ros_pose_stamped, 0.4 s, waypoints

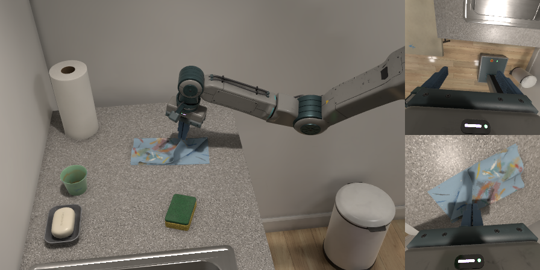R 684 -474 57, 14 -9 -99, 88 -44 16, 2. L 450 378 299, 0 0 -100, 0 -100 0, 110. Camera 742 598 987, -8 -75 -66, -99 12 -1
right_pose: {position: {x: 0.6835, y: -0.4742, z: 0.0571}, orientation: {x: 0.847, y: 0.524, z: 0.034, w: 0.076}}
right_gripper: {position: 0.0015}
left_pose: {position: {x: 0.4501, y: 0.3781, z: 0.2985}, orientation: {x: -1.000, y: 0.000, z: 0.001, w: 0.000}}
left_gripper: {position: 0.1100}

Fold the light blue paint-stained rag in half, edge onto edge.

right_pose: {position: {x: 0.6540, y: -0.4375, z: 0.0675}, orientation: {x: 0.948, y: 0.280, z: 0.078, w: 0.131}}
right_gripper: {position: 0.0003}
left_pose: {position: {x: 0.4506, y: 0.3785, z: 0.2982}, orientation: {x: -1.000, y: 0.000, z: 0.001, w: 0.000}}
